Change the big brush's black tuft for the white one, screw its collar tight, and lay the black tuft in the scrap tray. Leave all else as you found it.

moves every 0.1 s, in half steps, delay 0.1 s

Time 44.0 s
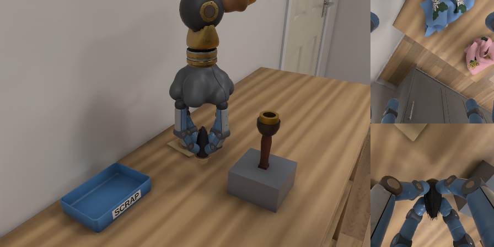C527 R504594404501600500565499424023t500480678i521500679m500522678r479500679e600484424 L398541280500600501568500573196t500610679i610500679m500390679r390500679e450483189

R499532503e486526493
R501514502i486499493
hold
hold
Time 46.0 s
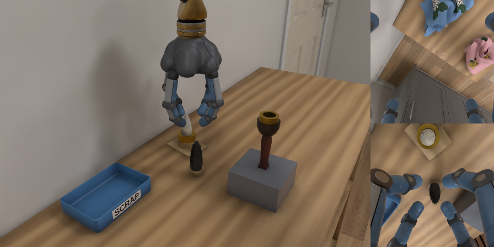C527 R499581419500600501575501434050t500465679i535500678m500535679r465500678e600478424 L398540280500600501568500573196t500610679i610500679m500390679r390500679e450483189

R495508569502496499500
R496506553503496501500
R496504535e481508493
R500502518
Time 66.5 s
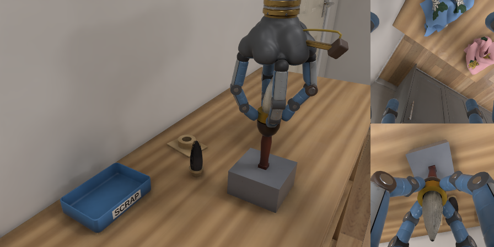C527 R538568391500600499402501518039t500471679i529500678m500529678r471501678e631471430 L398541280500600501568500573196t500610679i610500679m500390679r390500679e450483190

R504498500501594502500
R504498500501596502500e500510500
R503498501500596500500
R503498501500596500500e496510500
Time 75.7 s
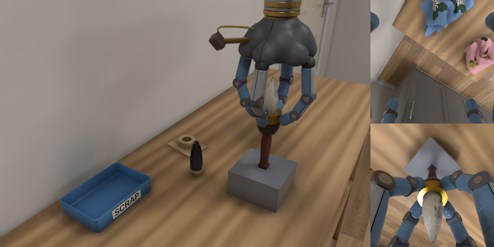C527 R538568391499600500566501575040t500470678i530500678m500530678r471500678e633477430 L398541280500600501568500573196t500610679i610500679m500390679r390500679e450483189

R502498499500510500500
hold
hold
R504498500500496500500t500511495i485500493m500484493r516500492
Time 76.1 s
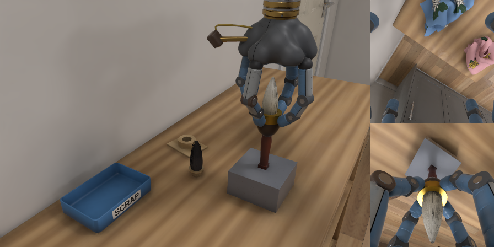C527 R538568390499600500573500568040t500470678i530500678m499530678r470500678e633478430 L398541280500600501568500573196t500610679i610500679m500390679r390500679e450483190

R503498501500494500500t500501500i498500500m500498500r502500500
R503498501500484500500t500499500i501500500m500501500r499500500
R502498499500468500500t500499500i501500500m500501500r499500500
R504498498500442500500t500498499i502500499m500501499r499500499e496494502
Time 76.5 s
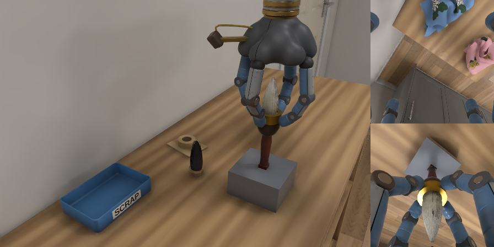C527 R538568391500600500566500575044t500468679i532500679m499532679r468499679e632477430 L398541280500600501568500573196t500610679i610500679m500390679r390500679e450483190

R504498500500418500500t500498499i502500499m500502499r498500499
R503498501501406502500t500496500i505500500m501504500r495500500e493488499
R502500499500404500500t500496500m501504500
R503498501500404500500r497501500e496490500
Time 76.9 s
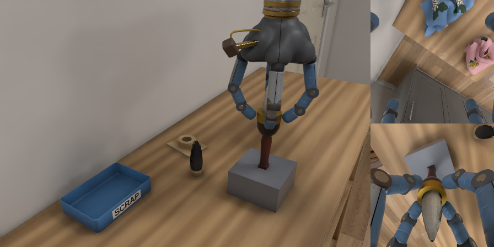C527 R538568391499600500510500599050t500465678i535500678m499535679r465499679e632475430 L398541280500600501568500573196t500610679i610500679m500390679r390500679e450483189

R503500501500406500500t500499500m500502500
R504500500500406500500e496492500
R504498498500404500500
R504498500500404500500e496492500
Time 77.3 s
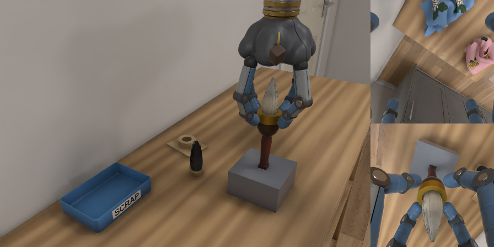C527 R538568391500600500442500581054t500463678i537500678m500537679r463500678e632473430 L398540280500600501568500573196t500610679i610500679m500390679r390500679e450483190

R504500500500406500500
R503498501500406500500e496494500
R502498499500404500500
R502498499500404500500e488492499
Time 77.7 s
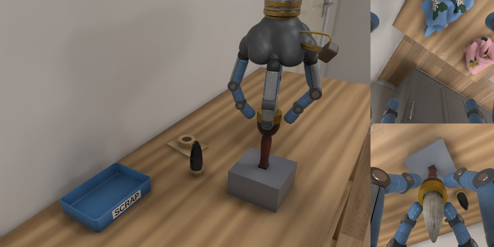C527 R538568391500600500402500522054t500463678i537500678m500537679r463500678e632471430 L398541280500600501568500573196t500610679i610500679m500390679r390500679e450483190

R504500498500406500500
R504498500500406500500
R504500500500404500500e490494498
R503498501500404500500
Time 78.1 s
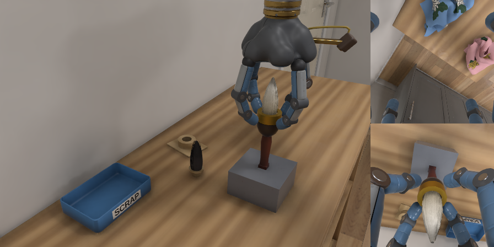C527 R538568391500600499412500452054t500463678i537500678m500537679r463500678e631470430 L398541280500600501568500573196t500610679i610500679m500390679r390500679e450482189

R503498501500406500500
R503498501500406500500e493494499
R504500500500404500500
R503498501501412502500e490496498
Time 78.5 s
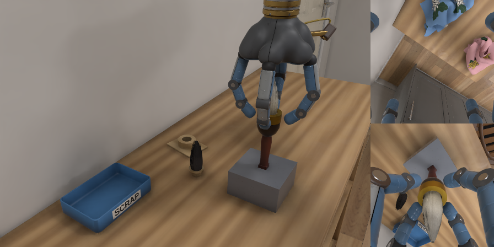C527 R538568391501600500467500406054t500463678i537500678m500537679r463500678e631468430 L398541280500600501568500573196t500610679i610500679m500390679r390500679e450483189

R502498499501446502500
hold
R504500500500498500500
hold
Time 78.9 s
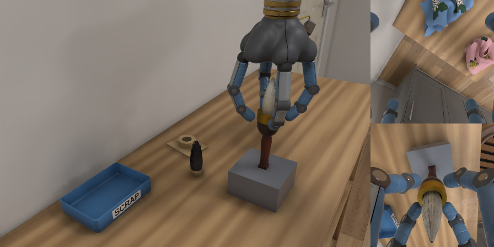C527 R538568391501600500500500400054t500463678i537500678m500537679r463500678e630467430 L398541280500600501568500573196t500610679i610500679m500390679r390500679e450483190

hold
R504498498500502500500t500502500i499500500m500498500r502500500
R504498498500504500500t500504500i496500500m500496500r504500500
R504498498500506500500m500496500
R502500499500508500500t500504500i496500500m500495500r504500500
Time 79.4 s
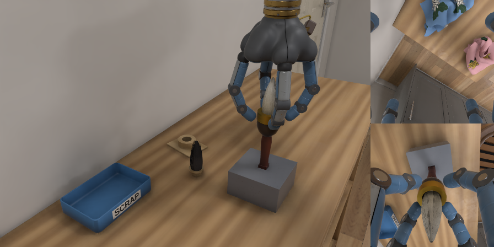C527 R538568391501600500498500400051t500465678i536500678m500536679r465500678e630467430 L398541280500600501568500573196t500610679i610500679m500390679r390500679e450483190

R502500499500516500500t500504500i496500500m500495500r504500500
R503498501500530500500t500504500m500495500r504500500
R503498501501558502500t500499500i496500500m501500500r501500500e500504500
R504500498501582502500t500501500i500499500m500498499
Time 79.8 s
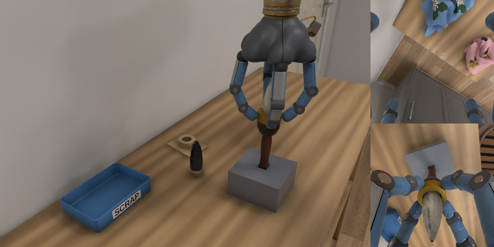C527 R538568391501600500485500401043t500469679i532500679m500531679r468501679e630468430 L398541280500600501568500573196t500610679i610500679m500390679r390500679e450483190

R504500498500592500500t500508496i490500495m499487494r512499495e498508501
R503500501500594500500t500516493i480501490m499477489r523499489
R503498501500594500500t500521489i473501485m499471484r530499484e494508501
R503498501498594501500r528499484
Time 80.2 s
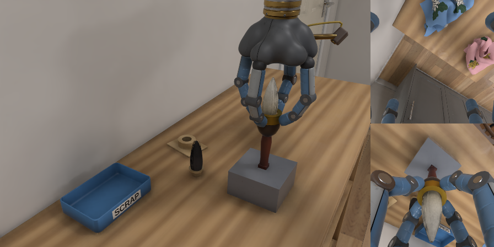C527 R538568391501600500427501431040t500470678i530500678m500530678r470501679e631469430 L398541280500600501568500573196t500610679i610500679m500390679r390500679e450483190

R504498500498594501500t500519490e500508500
R504500500500596500500
R502498499500596500500e498508501
R502498499500590500500
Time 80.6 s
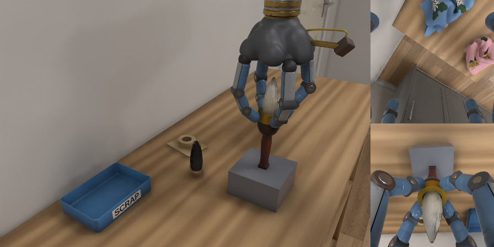C527 R538568391500600500400500497039t500471678i529500677m500529678r470501678e631471430 L398541280500600501568500573196t500610679i610500679m500390679r390500679e450483190

R503498501500568500500
R503498501500546500500
R504500500500536500500e501502502
R504498500500534500500
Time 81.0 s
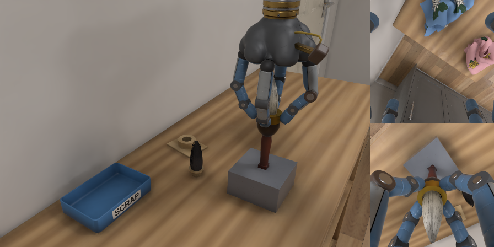C527 R538568391500600499412501548039t500471678i529500677m501529678r471501678e631472430 L398541280500600501568500573196t500610679i610500679m500390679r390500679e450483190

R504498500500534500500m497472485r527497485
R504498500501534502500
R504498500501534502500i474502486e500504500
R504498500500534500500
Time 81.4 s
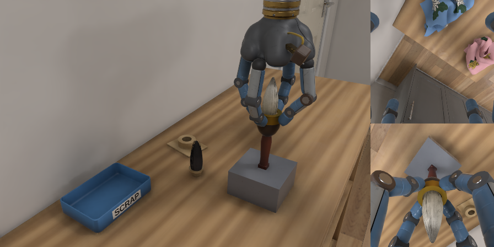C527 R538568391500600500427500569039t500471678i529499677m501529678r471502678e632473430 L398541280500600501568500573196t500610679i610500679m500390679r390500679e450483189

R504498498500526500500
R504498498500516500500
R504498500500512500500i474504486m495472485r527495485
R503498501500514500500
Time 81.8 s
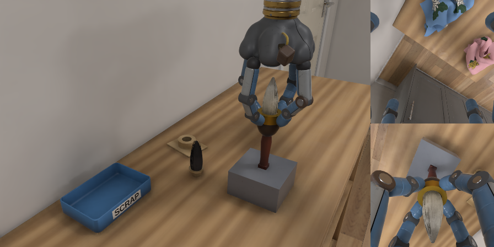C527 R538568391500600500441500581039t500471678i529499678m502529678r471502678e632473430 L398541280500600501568500573196t500610679i610500679m500390679r390500679e450483190

R502498499500514500500
R504498498500494500500
Ri474506486m492472485r526493485
hold
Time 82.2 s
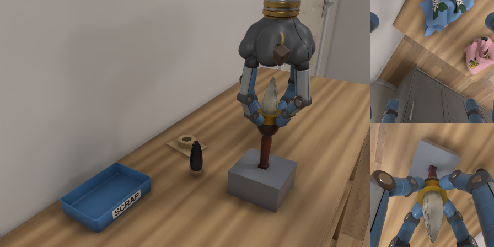C527 R538568391500600499443500582039t500471678i530499678m502529678r471502678e632474430 L398541280500600501568500573196t500610679i610500679m500390679r390500679e450483190

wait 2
R504498500500502500500t500510496i486503494m496485494r514496494
R504498500500498500500t500499500i499500500m500499500r501500500
Ri501500500m500501500r499500500
R504500498500498500500t500499499i501500499m500501499r499500499
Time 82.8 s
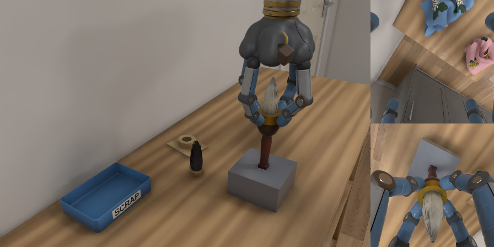C527 R538568391500600499440500580041t500470679i530499678m502530679r470502679e632474430 L398541280500600501568500573196t500610679i610500679m500390679r390500679e450483189

R504498498500496500500t500499499i501500499m499501499r498500499
R504490500500494500500t500498500i502500500m499502500r498500500
R503472501t500491500i509501500m499509500r491499500
R503452501t500492501i508501501m499509500r492498501e499470498
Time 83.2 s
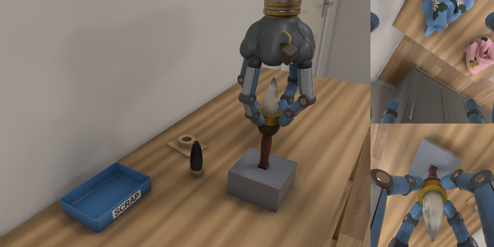C527 R538567391500600500438500578046t500468678i533499678m502533679r468502678e632473430 L398541280500600501568500573196t500610679i610500679m500390679r390500679e450483190

R499426503500502500500m499506500e498454496
R493408503e496452495
R475410512500502500500e480458494
R453430522e460470494
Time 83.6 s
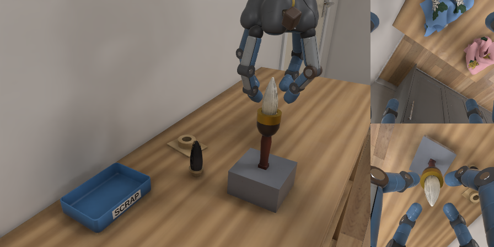C527 R537553391500600500438500578061t500460679i540500679m500540679r460500679e633464429 L398541280500600501568500573196t500610679i610500679m500390679r390500679e450483190

R428472531500502500500e437498496
R416514537e423518496
R417546539500502500500e421534495
R424562535e427546494
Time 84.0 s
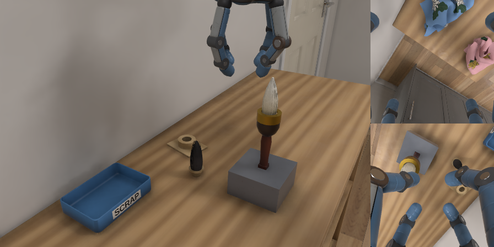C527 R523546397500600499439500579061t500460679i540500679m500540679r460500679e621462428 L398541280500600501568500573196t500610679i610500679m500390679r390500679e450483190

R437570530501502502500e435548493
R449578524
R462590518504502503500
R473598513e461562492 Le496502511
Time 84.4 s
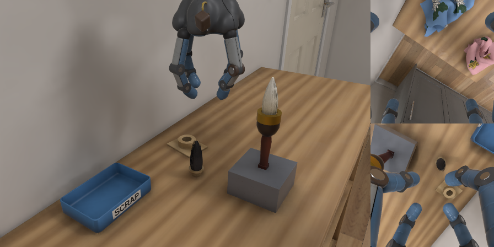C527 R508560403501600498440502580061t500460679i540500679m500540679r460500679e608472426 L398541280500600501568500573196t500610679i610500679m500390679r390500679e450483189

R485590507501502502500e474556492
R496578502501502502500e484546494
R503560501
R505542502
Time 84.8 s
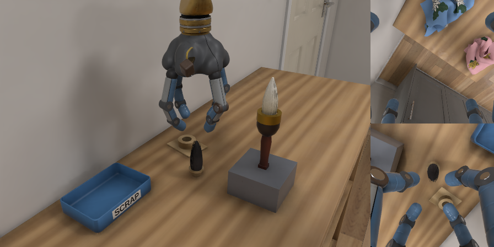C527 R503579405501600499441501581061t500460679i540500679m500540679r460500679e602483425 L398540280499600501568500573196t500610679i610500679m500390679r390500679e450483189

R504518503
R504508500
hold
hold
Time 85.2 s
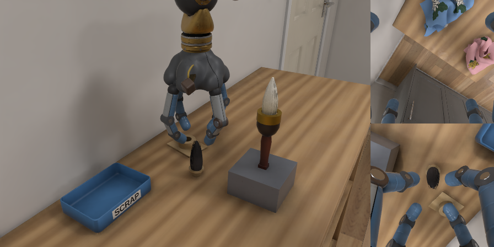C527 R503585405500600499441500581061t500460679i540500679m500540679r460500679e602486425 L398541280500600501568500573196t500610679i610500679m500390679r390500679e450483189

R504520498t500503500i498500500m500498500r503500500
R503542496t500505500i495500500m500492500r505500500
R501558497t500505500m500491500r505500500e485534492
R501562497t500505500i495500500m500495500r505500500e487534491
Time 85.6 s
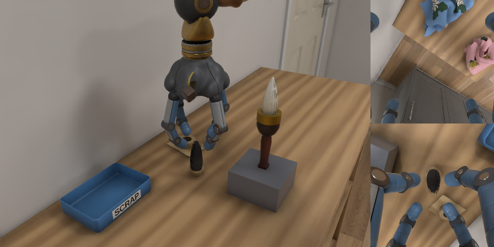C527 R503590405500600500441500581056t500462679i539500679m500538679r462500679e602489424 L398541280500600501568500573196t500610679i610500679m500390679r390500679e450483189

R502554499501502502500t500505500i495500500m500496500r505500500e489532492
R504538498i495500500
R504518500t500505498i493500497m500492497r508500497
Rt500501500i498500500m500499500r501500500
